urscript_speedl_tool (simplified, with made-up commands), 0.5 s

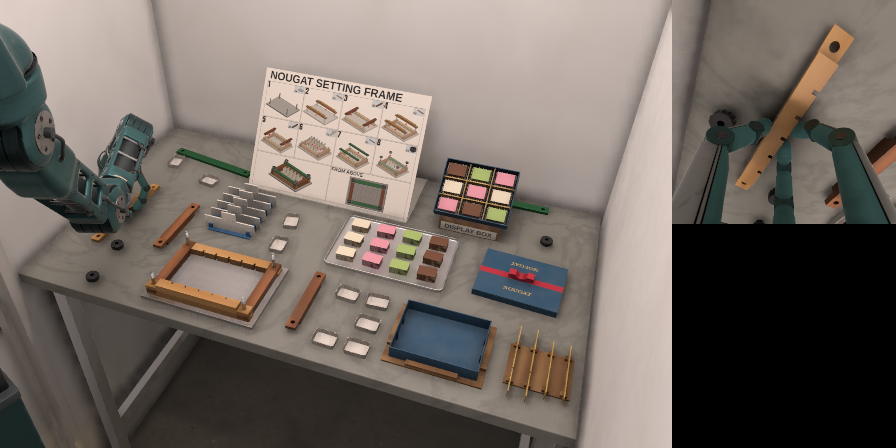R -503 992 1282, 0 100 0, 91 0 -40, 22, tips 0 -25 154, 15 9 150, -14 8 151. Base. Camera 1012, 0 63 78, 100 0 0

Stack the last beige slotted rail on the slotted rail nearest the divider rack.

speedl(in_tool([-0.008, 0.035, -0.110, 0.00, 0.00, 0.05]), a=5)
rq_move(242)
set_thumb([0.000, 0.002, 0.000])
set_index([0.002, -0.004, 0.001])
set_middle([-0.004, -0.004, 0.001])
set_base([0.000, 0.000, 0.000])
